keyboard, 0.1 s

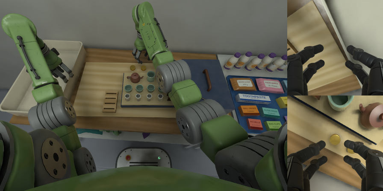R 0 576 553, 0 100 -1, -87 0 -50, 36, tips 18 -26 147, 18 26 146, -18 26 147, -18 -25 146. L -397 525 389, 1 100 0, -86 1 51, 46, tips 18 30 146, 18 -31 147, -18 -31 147, -18 31 147. Base. Head 0 62. Camera 685, 0 88 47, 100 0 0

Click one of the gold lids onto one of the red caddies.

L> x1
